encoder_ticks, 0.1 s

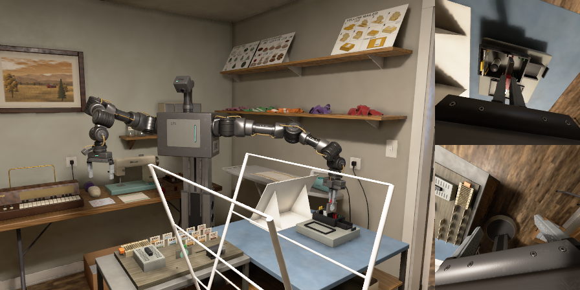R joints 112 27 -118 89 -73 20 150, 580 -255 1142, 0 0 -100, 0 -100 0, 110. L joints 89 96 -132 41 -58 35 6, 114 862 973, 6 -5 -100, 63 78 0, 9. Torso joints 871. Base. Camera 1854 717 1502, -95 -28 -14, -28 96 0
3327,2354,703,3055,1218,2280,3752,110,3059,3135,545,2515,1388,2451,2113,9,871,0,0,2048

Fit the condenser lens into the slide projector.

3327,2355,703,3056,1218,2280,3752,110,3060,3137,531,2526,1407,2452,2130,0,871,0,0,2048
